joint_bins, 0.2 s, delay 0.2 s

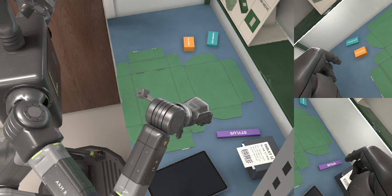R joints 54 59 -27 117 75 -80 12, 463 -249 279, 12 7 -99, 84 53 14, 70, tips 15 -11 123, 15 104 124, 6 44 75, -10 40 67, -21 39 60. L joints 47 76 -7 121 79 -99 32, 383 382 337, 0 0 -100, -100 0 0, 69, tips 15 11 123, 15 -103 124, 6 -44 74, -10 -40 66, -22 -39 60. Torso joints 306. Base. Camera 262 -725 1036, 9 62 -78, 98 -20 -4

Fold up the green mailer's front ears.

116 130 127 138 123 136 131 118 128 132 125 128 123 123 128 128 128 128 128 128 128 128 128 78 106 177 136 117 121 114 110 128 124 125 128 134 120 128 128 128 128 128 128 128 128 128 130 128 128 128
